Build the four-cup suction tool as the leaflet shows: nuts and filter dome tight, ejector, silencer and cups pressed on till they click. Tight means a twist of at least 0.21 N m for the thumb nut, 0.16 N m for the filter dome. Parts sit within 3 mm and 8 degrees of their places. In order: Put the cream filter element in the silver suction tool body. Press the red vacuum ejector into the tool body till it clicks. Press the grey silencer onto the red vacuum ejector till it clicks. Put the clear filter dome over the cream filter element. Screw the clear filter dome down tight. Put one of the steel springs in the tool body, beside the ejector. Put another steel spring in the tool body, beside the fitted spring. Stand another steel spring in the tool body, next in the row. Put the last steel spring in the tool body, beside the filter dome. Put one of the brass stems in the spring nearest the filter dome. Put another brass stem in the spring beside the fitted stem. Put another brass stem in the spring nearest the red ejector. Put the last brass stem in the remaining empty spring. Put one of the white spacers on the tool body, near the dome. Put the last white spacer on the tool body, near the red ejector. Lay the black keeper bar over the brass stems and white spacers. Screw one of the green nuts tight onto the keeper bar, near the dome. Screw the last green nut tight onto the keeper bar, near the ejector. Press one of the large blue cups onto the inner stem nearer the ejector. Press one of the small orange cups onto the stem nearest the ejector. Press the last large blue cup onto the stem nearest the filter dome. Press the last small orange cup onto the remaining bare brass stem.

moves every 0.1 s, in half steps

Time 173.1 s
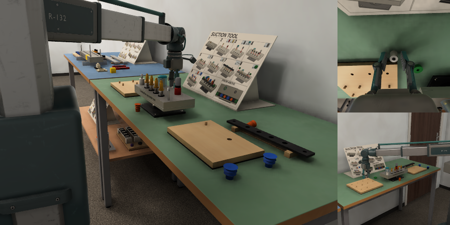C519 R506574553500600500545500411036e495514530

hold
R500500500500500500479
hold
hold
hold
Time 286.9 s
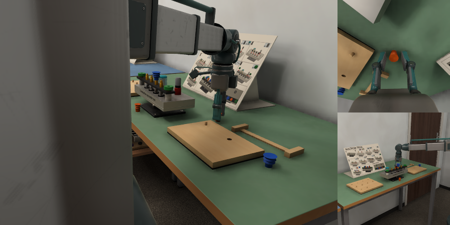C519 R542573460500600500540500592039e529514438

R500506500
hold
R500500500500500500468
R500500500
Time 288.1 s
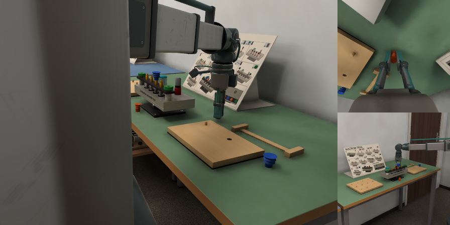C519 R541570460500600500541500591013e529511438

R458410509500514500500
R438404512500518500500
R422408515500518500500
R410416518500520500500
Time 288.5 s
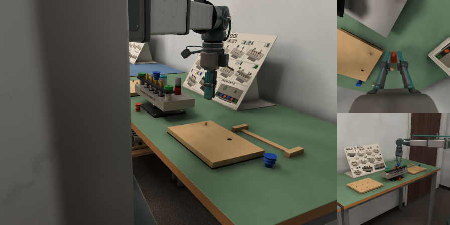C519 R532555462500600500549500587013e520498440

R403422521500520500500
R397430523500522500500
R393440523501520502500
R389450524501520502500
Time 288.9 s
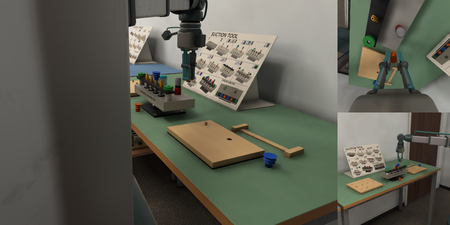C519 R514542466501600500560499580013e505486442

R394466522499518503500
R404486520498516501500
R428504514500512500500
R458520509
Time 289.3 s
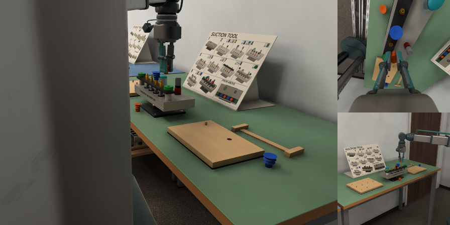C519 R498537469500600500567500574013e490483446

R482520503501504502500
hold
R498504501
hold
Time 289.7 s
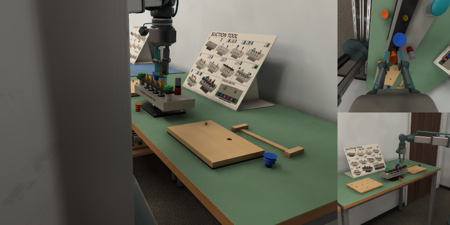C519 R495540470500600500569500572017e488485446

hold
hold
R502504499
R503508501
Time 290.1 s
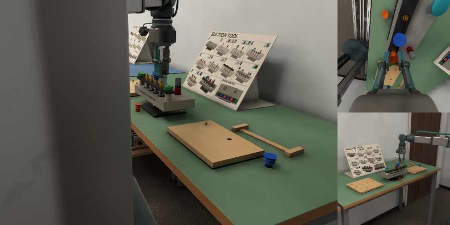C519 R495541470500600500569500572019e488486446

R503512501
R501516502
R500518500
R500520500
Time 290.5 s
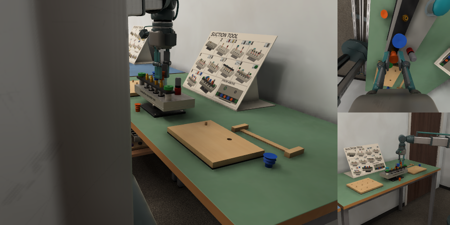C519 R495543470500600500569500572020e488488446

R500520500
R500518500
R500516500
R500518500
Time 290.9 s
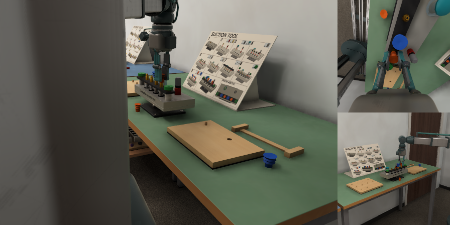C519 R495545470500600500569500572020e488489446

R500518500
hold
hold
R500506500
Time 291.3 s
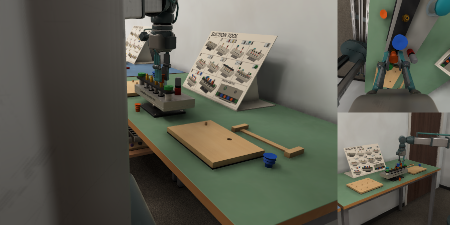C519 R495545470500600501569499572020e488489446

R500498500
R500496500
hold
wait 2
R499496498500500500511
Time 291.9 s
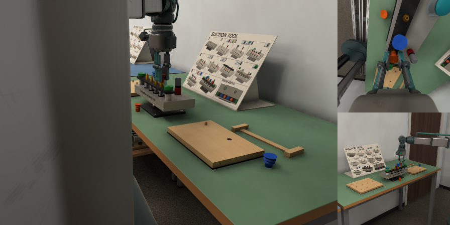C519 R495545470500600500569500572020e488489446

hold
hold
hold
hold
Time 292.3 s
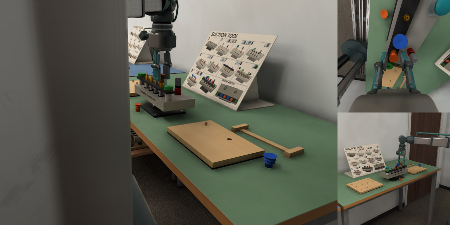C519 R495544470500600500569500572031e488489445

hold
R500492500
R500478500
R506460493500502500515
R517448478500508500500
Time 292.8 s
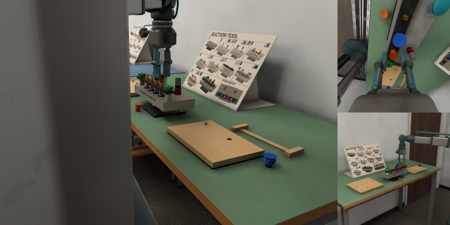C519 R495541469500600500569500572031e488486445

R537450452500516500500
R558464424500522500500
R573486405500526500500
R580502396500528500500
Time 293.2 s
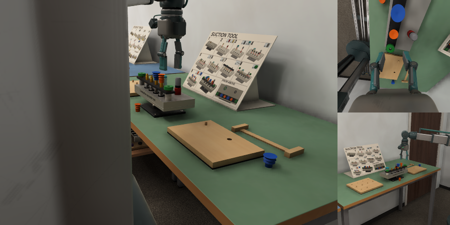C519 R504534458500600500577500564046e496480435

R581512393500528500500
R582520395499530498500
R580526396499530498500
R580530396497532499500
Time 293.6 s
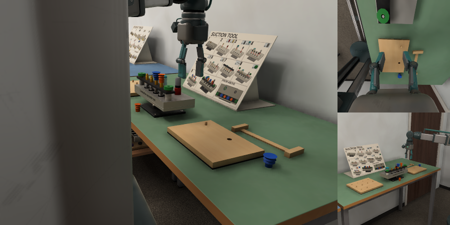C519 R518537440500600500587500549046e507483417

R579532396498532501500
R579534396500532500500
R579538398500532500500
R579540398499532498500
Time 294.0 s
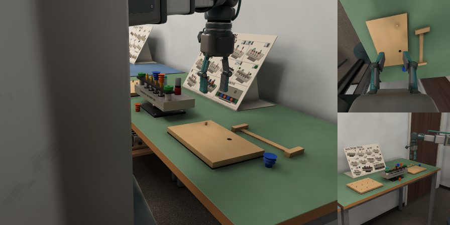C519 R532543421499600500595500531046e519488400

R577544399499532498500
R576548400499532498500
R576550400499530498500
R574554402499530498500
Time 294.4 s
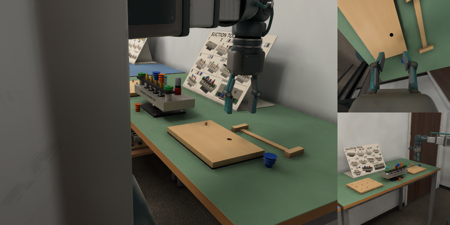C519 R546551404500600501599500512046e529495385

R569558409498526501500
R561560421500524500500
R547556440500518500500
R529546464499512498500
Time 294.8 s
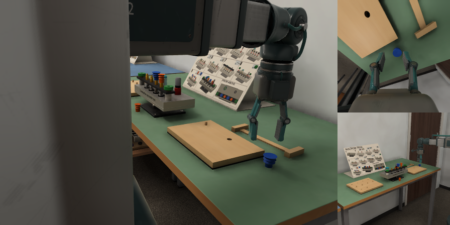C519 R557562389499600501600501497046e538503373

R513530484
R504516494497504499500
hold
hold
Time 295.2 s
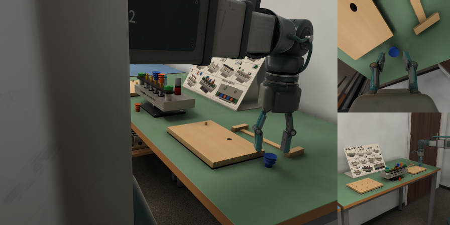C519 R559566387500600500600500494046e539507371

hold
R500508500
R502518499
R502530499
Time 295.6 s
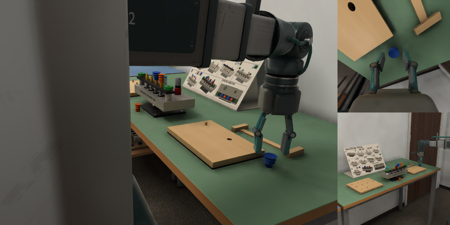C519 R559567387500600500600500494046e539508371

R502538499
R500536500
R500526500
R500514500
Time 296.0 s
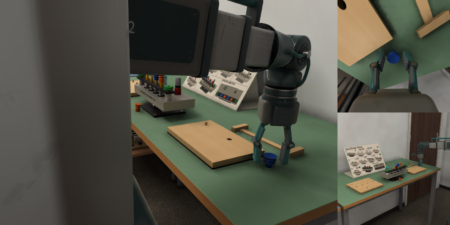C519 R559573387500600500600500494046e540513371

hold
hold
R500500500500500500463
hold
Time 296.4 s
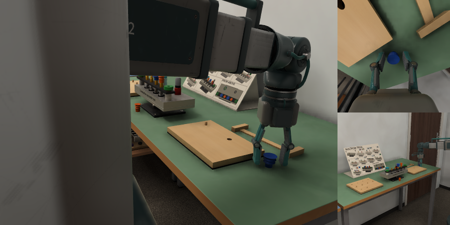C519 R559573387500600500600500494043e540513371

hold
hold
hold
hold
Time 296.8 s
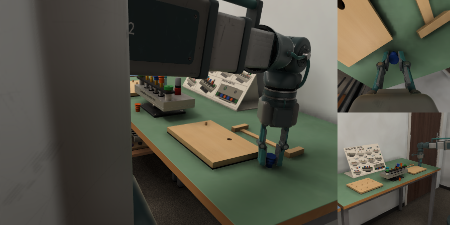C519 R559573387500600500600500494021e540513371

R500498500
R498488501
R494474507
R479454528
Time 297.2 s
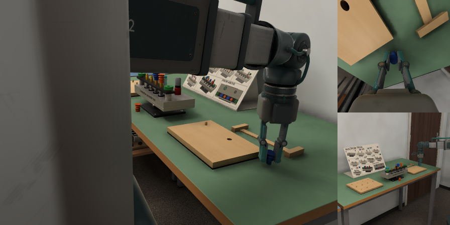C519 R558572387500600500600500494018e539512372

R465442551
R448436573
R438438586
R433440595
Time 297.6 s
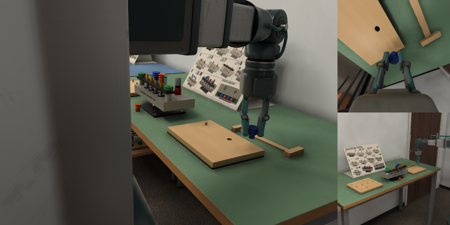C519 R549560400500600499600500494022e533503381

R432444597
R433448599
R430450598
R431454600
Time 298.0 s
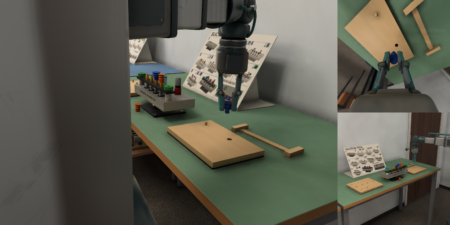C519 R537550418500600499600499494018e523495396

R429454601
R429456601
R429458601
R429460601
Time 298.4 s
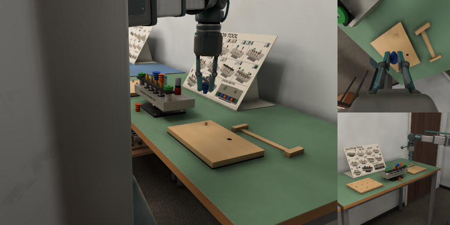C519 R525542435500600499600499494018e513488412

R430462602
R428464603
R428466603
R426470604
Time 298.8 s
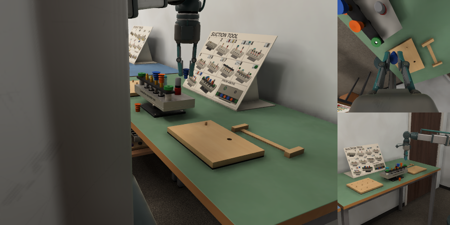C519 R512536454500600499600500494018e504482429

R426470604
R426474604
R426476604
R425482607
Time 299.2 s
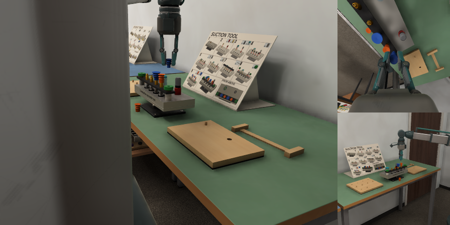C519 R500532470500600499600500494018e493478446

R425488607
R425500607
R428512603
R437532589
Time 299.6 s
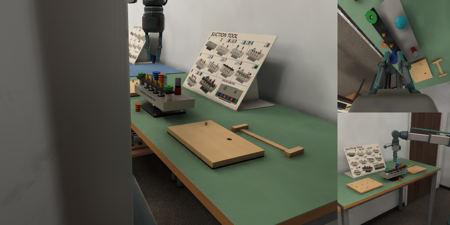C519 R487531488500600499600500494018e482477465

R451546570
R470548543
R487540521
R496524506
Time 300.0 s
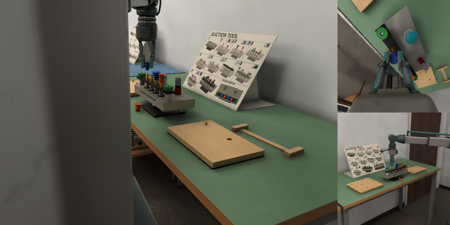C519 R481540498500600499600500494019e477484474

hold
hold
hold
hold
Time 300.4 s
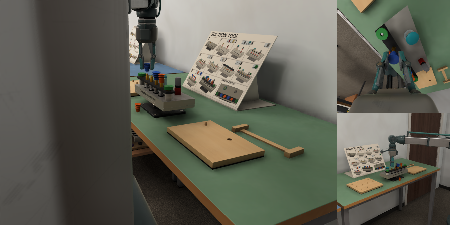C519 R481540498500600500600500494024e476485474

R500504500501500502500
R500508500
R500512500
R500516500
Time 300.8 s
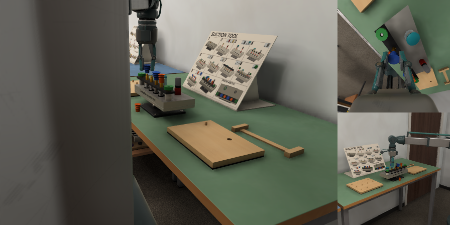C519 R481542498499600500600501494026e477486473

R500518500
R500518500
R500520500
R500526500
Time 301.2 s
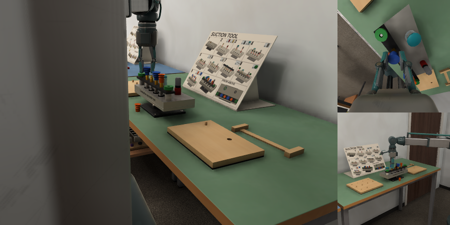C519 R481544498499600500600501494027e477488473

R501524502500500500500
R500518500
hold
hold
R501508502
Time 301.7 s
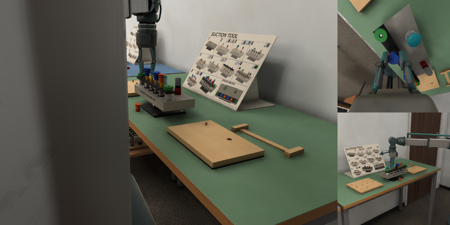C519 R481545498499600501600501494027e477489473

R501498502
R501494502
hold
hold
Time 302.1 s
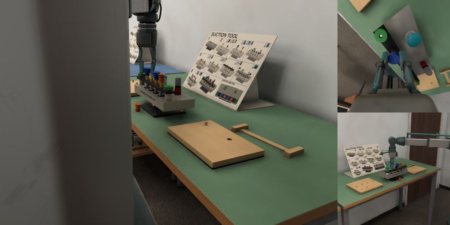C519 R481544498499600500600501494027e477489473

hold
R500496500500500500511
hold
hold
hold
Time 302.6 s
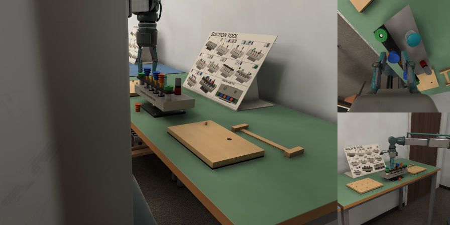C519 R481544498499600500600501494038e477488473

R500494500
R500480500
R497460497502506499500
R494444492505516496500
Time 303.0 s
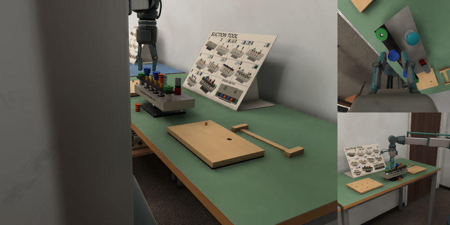C519 R481541498499600500600501493038e477485473

R488450481506526493500
R482474466507532491500
R475506456507536491500
R474532452510540492500
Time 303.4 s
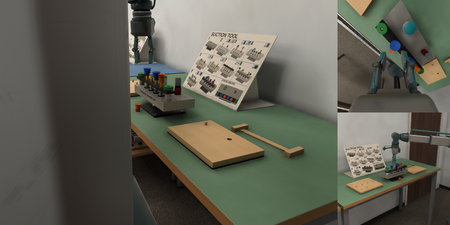C519 R478535493504600504597497475038e472481466

R475546456510542492500
R477552460511542491500
R481556465512540493500
R484558466512540493500
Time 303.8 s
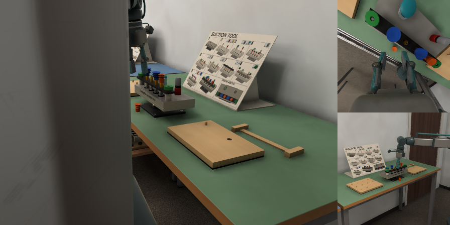C519 R474544486511599509587495451038e465489456

R485562469512540493500
R486564471514542492500
R488570477515540494500
R494572481516538496500
